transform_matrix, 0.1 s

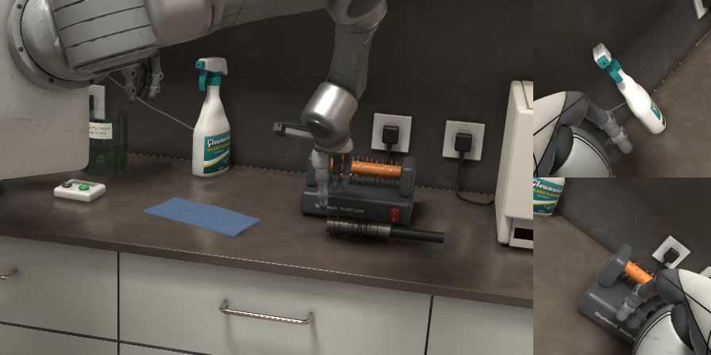R 686 118 987, 10 10 -99, 72 68 14, 65, tips 12 10 134, 25 91 136, 6 92 135, -11 92 132. L 472 486 1113, 0 0 -100, -88 -47 0, 35, tips 14 -25 134, 25 -76 135, 7 -76 135, -11 -77 132. Camera -291 -1160 1529, 52 79 -31, 84 -54 5
right matrix: -0.683 0.723 0.101 0.686 0.730 0.676 0.100 0.118 0.004 0.142 -0.990 0.987; gripper: 0.065; thumb: 0.012 0.010 0.134; index: 0.025 0.091 0.136; middle: 0.006 0.092 0.135; ring: -0.011 0.092 0.132
left matrix: 0.475 -0.880 0.001 0.472 -0.880 -0.475 -0.004 0.486 0.004 0.001 -1.000 1.113; gripper: 0.035; thumb: 0.014 -0.025 0.134; index: 0.025 -0.076 0.135; middle: 0.007 -0.076 0.135; ring: -0.011 -0.077 0.132

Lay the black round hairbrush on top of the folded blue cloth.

right matrix: -0.706 0.702 0.097 0.711 0.708 0.699 0.102 0.090 0.004 0.140 -0.990 0.989; gripper: 0.067; thumb: 0.012 0.009 0.134; index: 0.025 0.092 0.136; ring: -0.011 0.093 0.132
left matrix: 0.474 -0.880 0.001 0.472 -0.880 -0.474 -0.004 0.486 0.004 0.001 -1.000 1.113; index: 0.025 -0.076 0.136
